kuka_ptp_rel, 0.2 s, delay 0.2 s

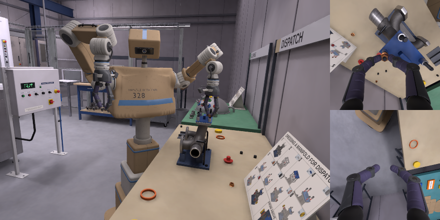R joints 152 29 -138 99 -74 48 114, 375 -319 352, 0 0 -100, 86 51 0, 24, tips 0 -20 145, 0 20 146. L joints 132 17 -124 88 -72 40 159, 426 215 288, 0 0 -100, -100 -6 0, 12, tips 0 14 146, 0 -15 147. Torso joints 567. Base. Camera 1221 -461 523, -87 45 -22, 45 89 4

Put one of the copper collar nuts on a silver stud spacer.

R: PTP_REL {A1 -0.05, A2 0.03, A3 0.01, A4 0.03, A5 0.04, A6 -0.06, A7 0.04}
R: GRIP(23.9)
L: PTP_REL {A1 0.69, A2 -0.35, A3 -1.54, A4 0.42, A5 1.73, A6 0.67, A7 -5.02}
L: GRIP(0.2)
L: SET_thumb({thumb_x 0.0, thumb_y -1.1, thumb_z 0.5})
L: SET_index({index_x 0.0, index_y 1.5, index_z 0.1})
